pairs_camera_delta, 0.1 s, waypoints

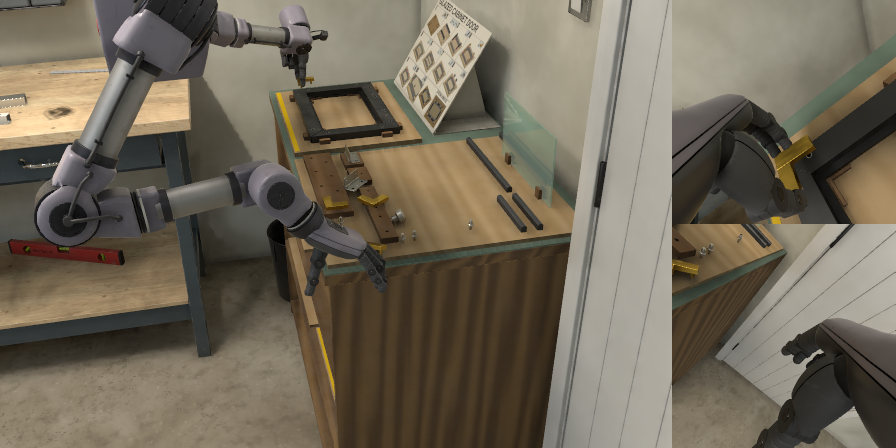R 13 103 1305, 5 91 42, 97 -14 19, 96, tips 15 -12 123, 26 105 124, 5 106 125, -16 106 122, -40 102 103. L -101 -430 2249, 5 87 49, 12 48 -87, 44, tips 15 -15 124, 23 -74 125, 5 -75 125, -12 -43 55, -28 -40 51. Base. Camera 843, -4 -86 -51

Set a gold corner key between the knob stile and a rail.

R: position x=+0 y=+0 z=+0 rotation rx=+0.3 ry=+0.0 rz=-0.1 | L: position x=-5 y=+12 z=+13 rotation rx=+0.5 ry=-0.9 rz=+0.0 grip=-14 thumb thumb_x=+2 thumb_y=-23 thumb_z=-4 index index_x=-1 index_y=+13 index_z=-3 middle middle_x=+0 middle_y=+10 middle_z=-3 ring ring_x=+0 ring_y=+1 ring_z=+1 little little_x=+0 little_y=+0 little_z=+0 | base forward=+0 left=+0 turn_left=+0.0
